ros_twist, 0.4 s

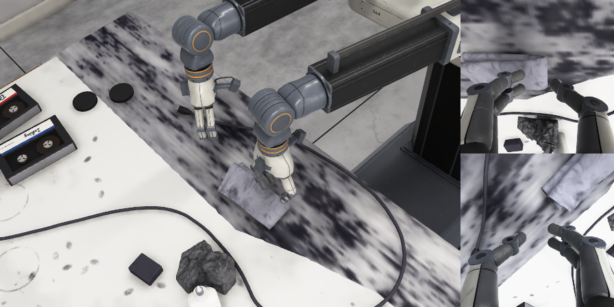R 710 -185 115, 9 11 -99, 65 74 15, 30, tips 0 -24 146, 12 23 146, -12 23 147. L 712 32 89, 1 -1 -100, 6 100 -1, 34, tips 0 27 146, 12 -25 146, -12 -25 147. Camera 1142 540 1056, -34 -53 -78, -75 65 -11

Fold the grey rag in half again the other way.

right_twist: {linear: {x: 0.080, y: 0.167, z: -0.085}, angular: {x: 0.08, y: -0.18, z: 1.12}}
right_gripper: {position: 0.030}
right_thumb: {thumb_x: 0.000, thumb_y: 0.000, thumb_z: 0.000}
right_index: {index_x: 0.000, index_y: 0.000, index_z: 0.000}
right_middle: {middle_x: 0.000, middle_y: 0.000, middle_z: 0.000}
left_twist: {linear: {x: 0.000, y: 0.000, z: 0.000}, angular: {x: 0.00, y: 0.00, z: 0.00}}
left_gripper: {position: 0.035}
left_thumb: {thumb_x: 0.000, thumb_y: 0.000, thumb_z: 0.000}
left_index: {index_x: 0.000, index_y: 0.000, index_z: 0.000}
left_middle: {middle_x: 0.000, middle_y: 0.000, middle_z: 0.000}
